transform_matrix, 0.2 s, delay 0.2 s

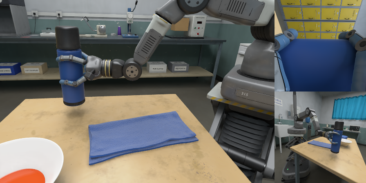R 403 -541 181, 58 -82 -1, -57 -41 72, 87, tips 0 -54 122, 47 0 122, 0 46 122, -50 0 122. Camera 713 -5 337, -74 -55 -39, -60 80 2
matrix: 0.586 -0.567 0.579 0.403 0.411 -0.408 -0.815 -0.541 0.699 0.715 -0.006 0.181; gripper: 0.087; thumb: 0.000 -0.054 0.122; index: 0.047 0.000 0.122; middle: 0.000 0.046 0.122; ring: -0.050 0.000 0.122

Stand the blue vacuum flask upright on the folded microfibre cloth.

matrix: 0.539 -0.526 0.658 0.410 0.472 -0.460 -0.753 -0.449 0.698 0.716 0.000 0.187; gripper: 0.072; thumb: 0.000 -0.017 0.115; index: -0.003 0.002 0.103; middle: -0.002 -0.001 0.105; ring: 0.001 0.002 0.104
